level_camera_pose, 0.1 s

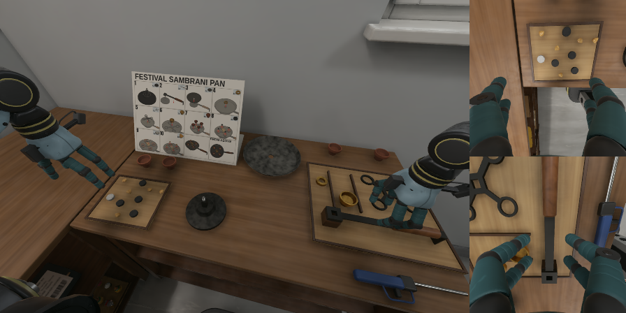R 378 424 231, 0 100 0, -21 0 -98, 48, tips 19 -32 131, 19 32 131, -19 32 131, -19 -32 131. L -383 358 297, 0 100 0, 98 0 -21, 112, tips 19 66 131, 19 -66 131, -19 -66 131, -19 66 131. Base. Head 12 45. Camera 524, 0 71 71, 100 0 0
R595606308500600500479500402048t500500500i500500500m500500500r500500500 L404590324500600500598500479112t500500500i500500500m500500500r500500500 B500500500 E500500

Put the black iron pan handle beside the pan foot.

hold
